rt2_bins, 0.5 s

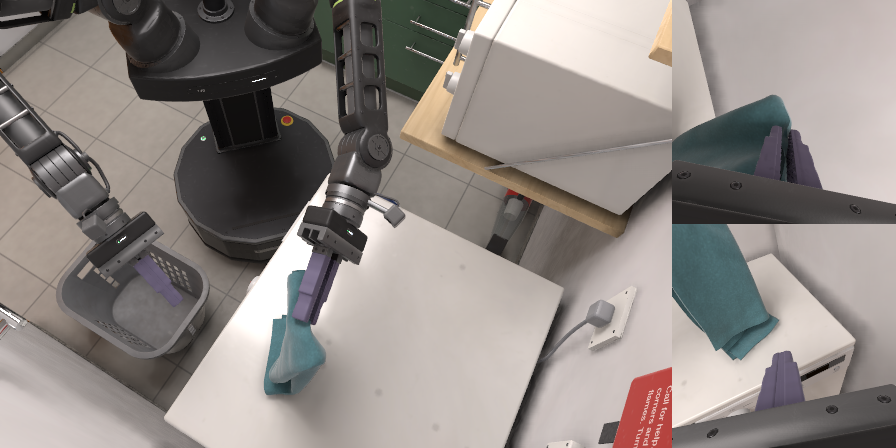R 704 -182 990, 69 39 -61, 50 -87 1, 0. L 826 24 1114, 80 -56 -21, -11 -49 87, 9. Camera 1028 4 1810, -42 13 -90, 27 96 1

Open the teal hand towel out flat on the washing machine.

0 128 128 128 128 128 128 255 129 133 126 128 128 128 241
